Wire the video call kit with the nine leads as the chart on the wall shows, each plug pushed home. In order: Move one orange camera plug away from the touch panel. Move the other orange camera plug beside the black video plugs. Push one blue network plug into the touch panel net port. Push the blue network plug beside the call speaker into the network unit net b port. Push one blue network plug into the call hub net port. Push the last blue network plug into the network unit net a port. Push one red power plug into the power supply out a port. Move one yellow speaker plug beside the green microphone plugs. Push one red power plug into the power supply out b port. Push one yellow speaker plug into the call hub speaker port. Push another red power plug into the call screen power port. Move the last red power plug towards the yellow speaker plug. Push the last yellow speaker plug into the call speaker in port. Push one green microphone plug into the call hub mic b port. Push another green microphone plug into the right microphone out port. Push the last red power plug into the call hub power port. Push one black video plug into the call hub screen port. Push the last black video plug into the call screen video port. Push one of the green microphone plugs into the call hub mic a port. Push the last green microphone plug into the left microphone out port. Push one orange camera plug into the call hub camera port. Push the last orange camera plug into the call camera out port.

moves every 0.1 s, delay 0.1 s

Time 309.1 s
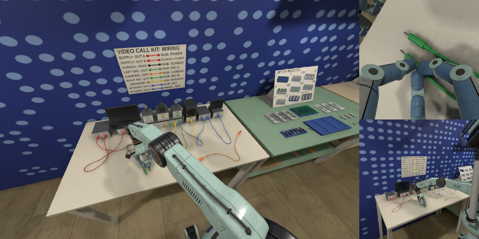C544 R452677335532578446460563567004t500486646i507502642m492502643e488595312 E486544

hold
hold
hold
R500494500
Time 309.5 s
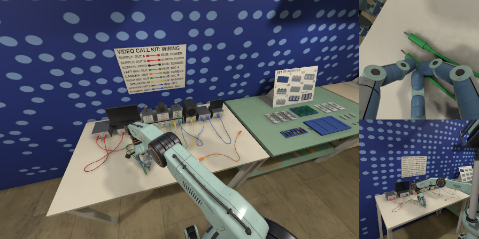C544 R452677335532578446460563567003t500487647i507503643m492502643e488595312 E486544

R500487500
R500478500
R500474500
R500482500
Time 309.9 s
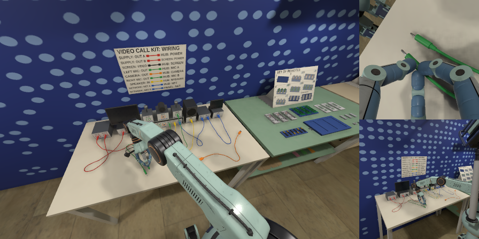C544 R452671335532578446460563567003t500487647i507503643m492503643e489590312 E486544

R500494500
hold
hold
R502488506504493502500
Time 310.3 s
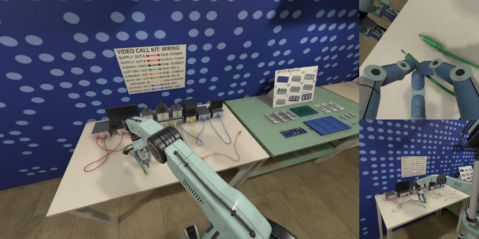C544 R452667335532578446460563567003t500487647i507503643m492503643e489587311 E486544

R503477513509485505500
R504478518513479507500
R506486523514474507500
R506492524513470505500
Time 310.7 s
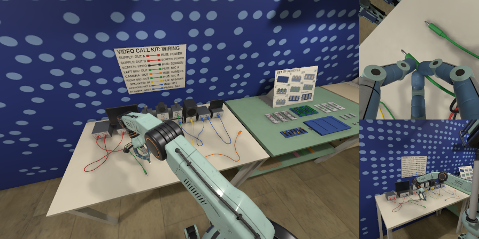C544 R453660340536585462444552564003t500487647i507503643m492503643e489575308 E486544

R505496523513468504500
R504498521511467503500
R505498520509467501500
R505499519508466499500
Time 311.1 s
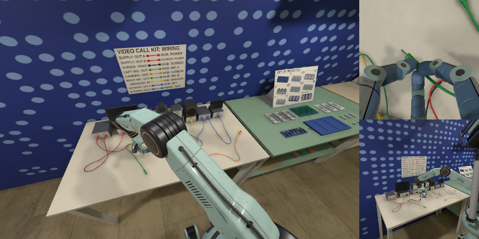C544 R456658351539592496416538539003t500487647i507503643m492503643e491562303 E486544

R504500518506466499500
R504500518505466498500
R505500518504466497500
R505500517504466496500
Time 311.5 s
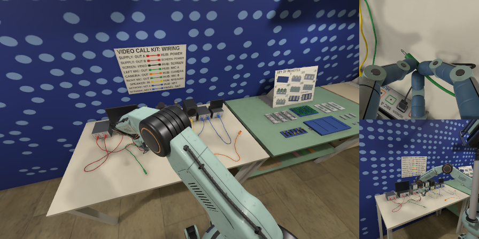C544 R458658360536590524407538496003t500487647i507503643m492503643e493554300 E486544

R505500517503467495500
R505500518502467495500
R506501518502468494500
R506501520502467494500
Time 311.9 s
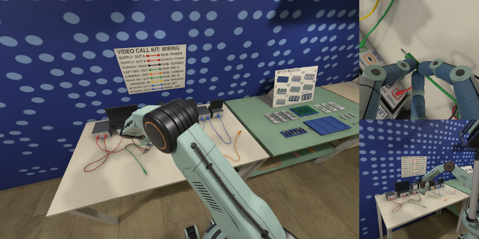C544 R460658369524587543424544453003t500487647i507504643m492503643e497548299 E486544

R506502520501467494500
R507502522501466493500
R507504523502467493500
R507507523502468493500
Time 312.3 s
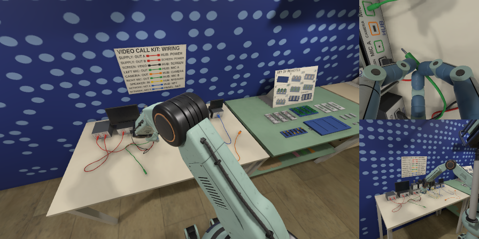C544 R462658378508584553461552424003t500487647i506504643m492503643e503545302 E486544

R507511524501468492500
R506516527501468492500
R503519530502471494500
R500517531502482497500
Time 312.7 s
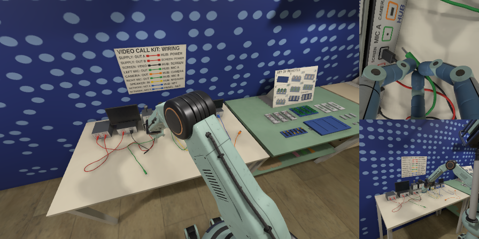C544 R464663389491584554508555417003t500487647i506504643m492503644e508548308 E486544

R498512528502493499500
R497506517
hold
R500500501500500501500
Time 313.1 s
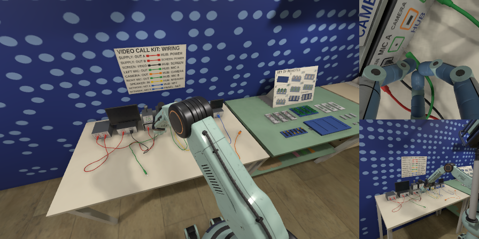C544 R463669399485583554524556421003t500487647i506504643m492503644e509556314 E486544

hold
hold
R501500501500494500500
R502500503500489501500
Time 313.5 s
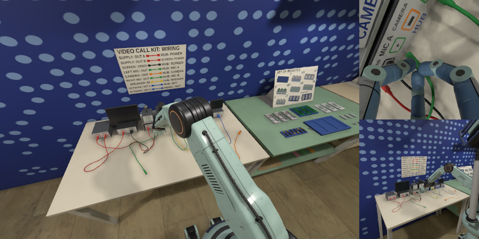C544 R463669400484583554523556421003t500487647i506504643m492503644e509557315 E486544

R502499503500492501500
hold
hold
hold
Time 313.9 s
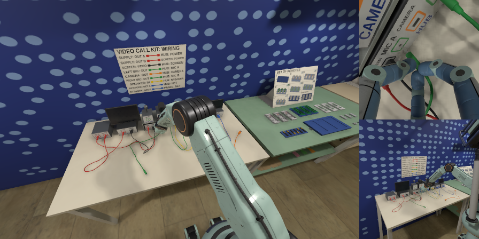C544 R464669400478583552531556424003t500487647i506504643m492503644e511556316 E486544

R500500501
R499500502
R498500503
R499500504
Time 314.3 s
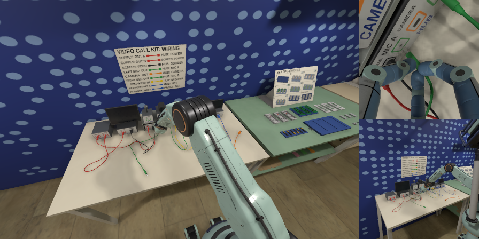C544 R463669401478583552531556424003t500487647i506504643m492503644e511557316 E486544

R499500505
R499500506
R499500504
hold
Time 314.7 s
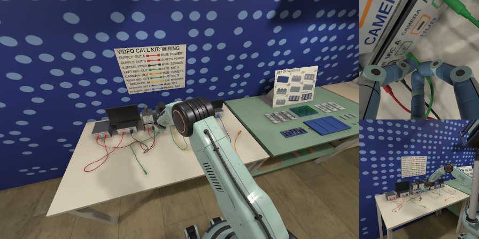C544 R463669403478583552531556423004t500487647i506504643m492503644e511558317 E486544

hold
Rt500495499i511505504m492507503
R500499502i513506505m490508504
R501499502502501501500i514506505m489508504
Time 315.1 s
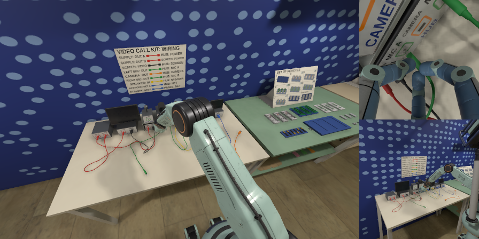C544 R463669403478583552531556424010t500485647i509506644m489506645e511558317 E486544

R500500500504501501500i504502501m495503501
R499501498505501501500m501500500
R499501499504501501500i497499499m503498499
R500501499504501501500
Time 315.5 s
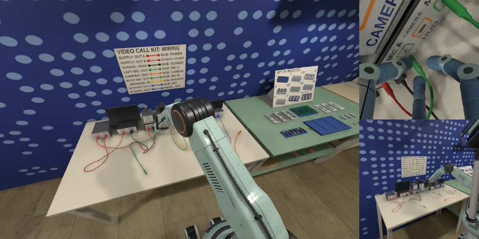C544 R463669403478579557529561426023t500482646i517510647m483510647e511558316 E486544

R500501500505502502500
R500500500505502502500
R500501499505501502500
R499501500507501502500
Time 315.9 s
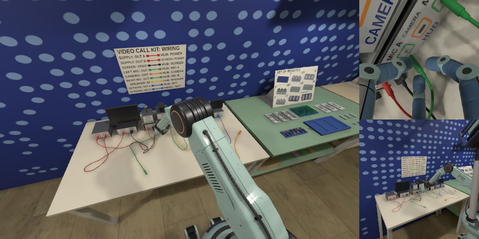C544 R463669403477575562526566430020t500482646i516509647m484509647e510558316 E486544

R499502499509502503500
R499502499511503504500
R499502498513504504500
R499502498514504504500
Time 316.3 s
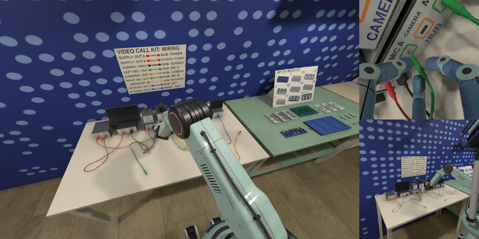C544 R463669403476564573521577440020t500482646i516509647m484509647e508559316 E486544

R499503499515504505500
R499503499515504505500
R500503498513503504500
R500502499508502502500
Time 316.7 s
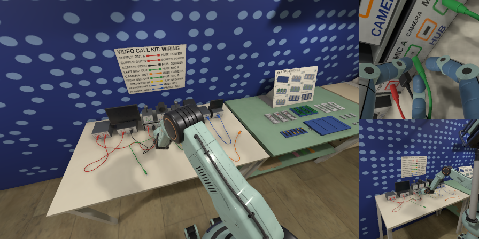C544 R462670403477545586512589456020t500482646i516509647m484509647e504565316 E486544

hold
R500500500
hold
Rt500504500i493496500m507496500
Ri486491492m515492492
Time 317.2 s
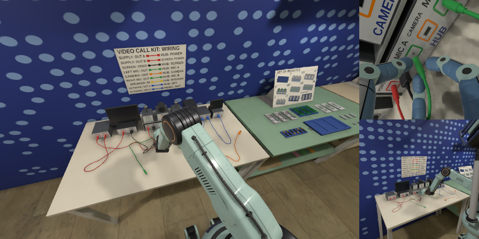C544 R462670403477541589510591461020t500482646i516509647m485509646e503567316 E486544

Ri486491492m515492492
Rt500502500i486492491m515492491
Ri485495490m515494490
Ri484497490m516496490
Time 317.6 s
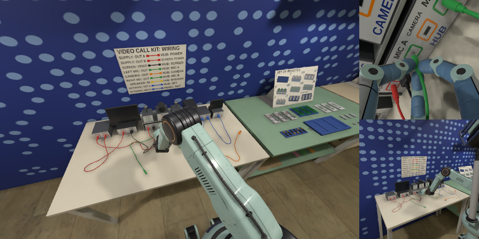C544 R462670403477541588510591460006t500486646i509502643m491503644e503567316 E486544

hold
Rt500502500i485498492m516497491
hold
Rt500503500i486498492
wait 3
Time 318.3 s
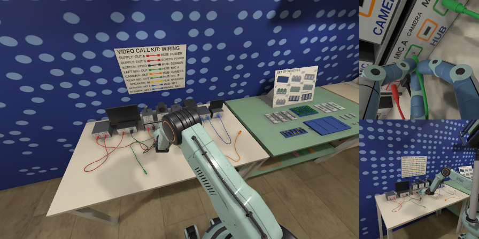C544 R462670403477541588510591461004t500487648i508501642m491502643e503567316 E486544

R499502506
R498504511
R498503514t500500499
R497500515t500499498
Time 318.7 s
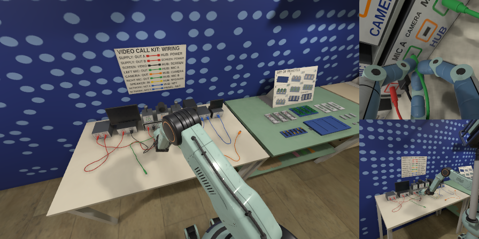C544 R462671405477541588510591460005t500487647i508502642m491503643e503569317 E486544

R497499514t500499497m515495491
R497498514
R497499513
R497501512t500501501
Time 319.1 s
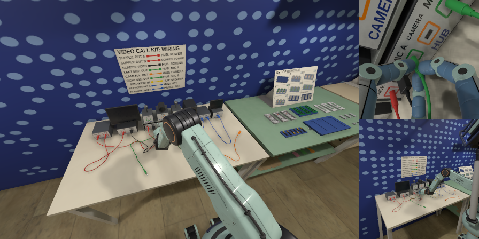C544 R461671407477542588511591460006t500486644i509503641m491505643e503570318 E486544

hold
R499501512
R500500507t500501502
R500499502t500502502
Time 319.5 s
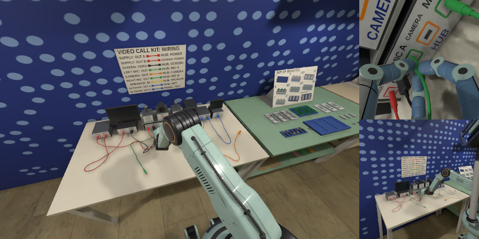C544 R461671407477541588511591460006t500486646i508503641m491504642e503570319 E486544

R500499499t500503502
R500500498
R500500499t500503499
Rt500503496
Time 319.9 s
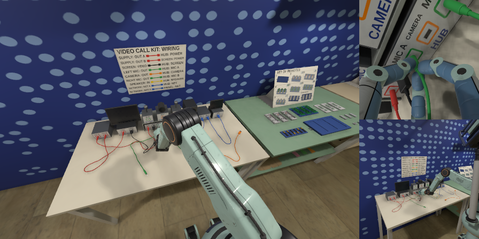C544 R462671405477541588510591461005t500486649i509502642m491504643e503569317 E486544

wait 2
Rt500500499
hold
R500500499t500500501
hold
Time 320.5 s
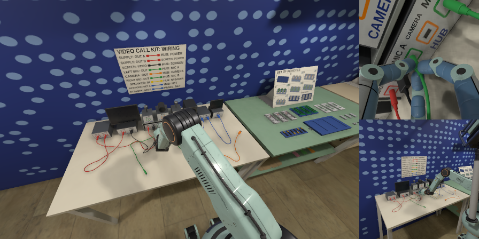C544 R462671405477541588510591460005t500486647i508502642m491503643e503569317 E486544

Rt500502500
R500499499t500503499
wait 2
Rt500495499i509509505m492507504
Rt500494499i510510506m490509504
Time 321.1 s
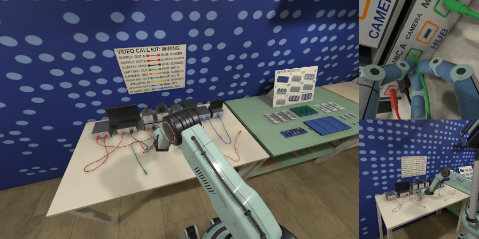C544 R462671405477541588510591461005t500486647i508502642m491503643e503569317 E486544

R500499497i511511506m490509505
R501497495t500499500i504504502m492507503
R503489488i499499499
R503481480499501501500
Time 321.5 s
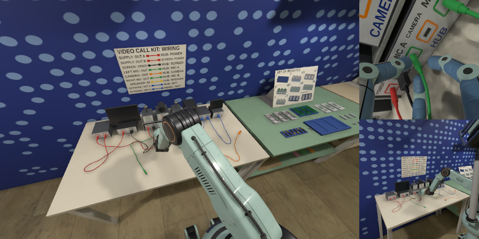C544 R462670404478541588510591460025t500481646i518512648m482511648e503568317 E486544

R501476471498510506500m499500500
R498476465499520511500m503497499
R494483463501526514500m504496498
R491491466502529514500
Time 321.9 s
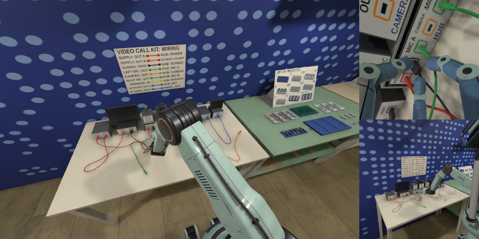C544 R463661392487540590496591459024t500482646i516510647m480513648e500558309 E486544

R489495469503530515500
R489498471504530515500m501499500
R490499473503529515500
R490499476502529515500
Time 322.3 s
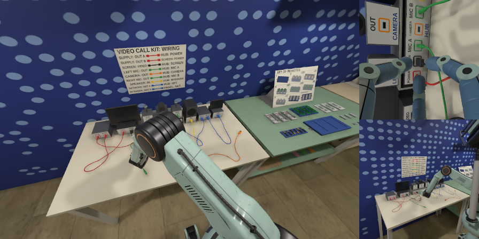C544 R460658378517537591460587472021t500482646i516510647m484510647e488560299 E486544

R491500478502530515500
R491501479501530516500
R491499481500529516500
R491499482498528516500
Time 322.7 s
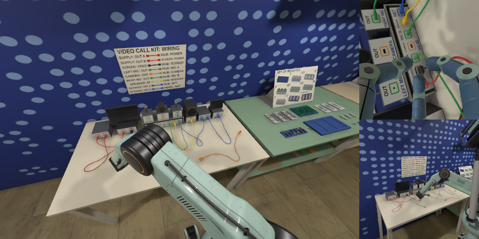C544 R457658368545542579434575498021t500482646i516510647m484509647e480566293 E486544

R493500483497528516500
R493499483496528516500
R493499483494528515500
R494500483492527515500
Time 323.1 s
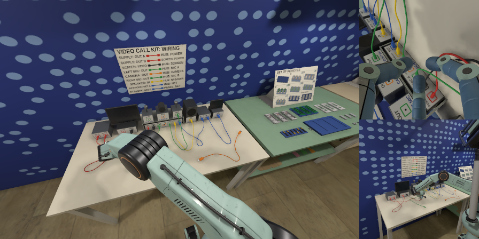C544 R454658359562558553423558526021t500482646i516510647m484509647e478571293 E486544

R494500483490527515500
R494500482488528514500
R494501481486526512500
R494502480483526512500
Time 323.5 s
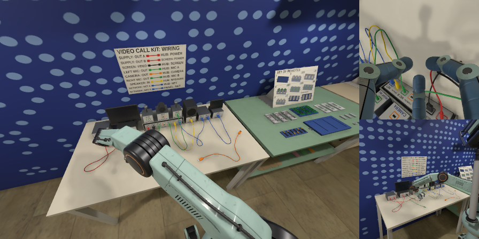C544 R451658350562577518427547550021t500482646i516510647m484509647e479575297 E486544

R494505478481525511500
R493509477480523509500
R493513478479519505500
R495516481479514501500
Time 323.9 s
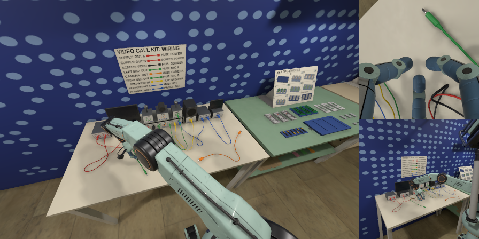C544 R447660339548584476440552562021t500482646i516510647m484509647e482581303 E486544

R498512489487508500500
R501505497495503500500
hold
hold
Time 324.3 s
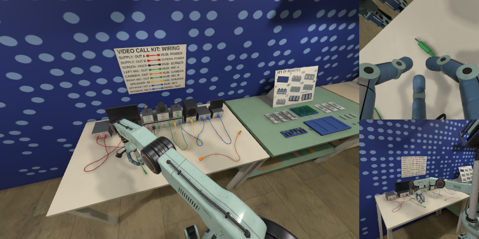C544 R445664333542578454448562558021t500482646i516510647m484509647e483596306 E486544

hold
hold
hold
R500501501
hold
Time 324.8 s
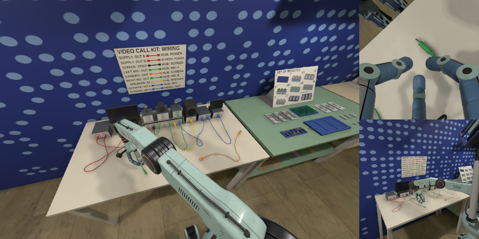C544 R445664333542578453448563558021t500482646i516510647m484509647e483596307 E486544

hold
hold
R502507492
R504513484500501500500
